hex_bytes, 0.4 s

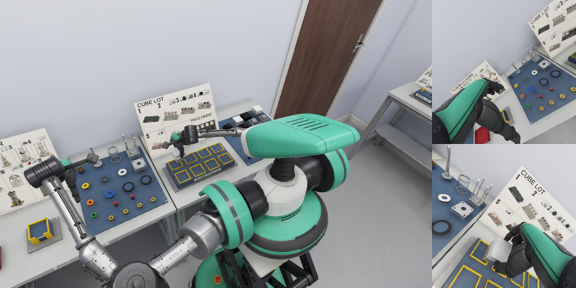R -122 877 779, 0 100 2, -53 -1 85, 28, tips 15 17 125, 15 76 125, 6 45 63, -10 43 56, -22 42 51. L -409 685 449, 0 100 -1, 50 -1 -86, 96, tips 15 12 123, 21 -106 124, 4 -106 125, -13 -107 122, -28 -104 102. Base. Camera 1017, 4 72 69, 100 -6 0

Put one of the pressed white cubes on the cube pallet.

90082497C800800800DD5800800800800800800800800800800800800800800800800800800800800800000800800800800800800800800800800800800800800800800800800
